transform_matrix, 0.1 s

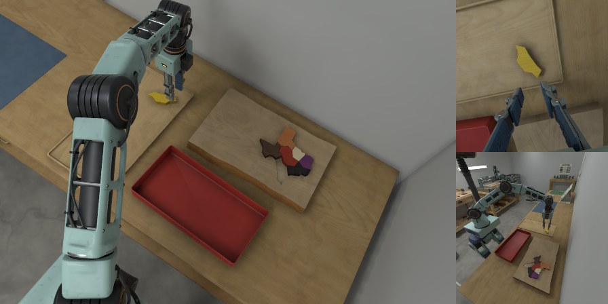R 624 260 101, 0 -1 -100, 100 6 0, 36. Base. Camera 54 -160 1015, 46 16 -87, 53 -84 12
matrix: -0.056 0.998 0.003 0.624 0.998 0.056 -0.007 0.260 -0.007 0.003 -1.000 0.101; gripper: 0.036
base: 0.000 0.000 0.000

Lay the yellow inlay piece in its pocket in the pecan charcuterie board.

matrix: -0.057 0.998 0.005 0.619 0.998 0.057 -0.002 0.309 -0.002 0.004 -1.000 0.090
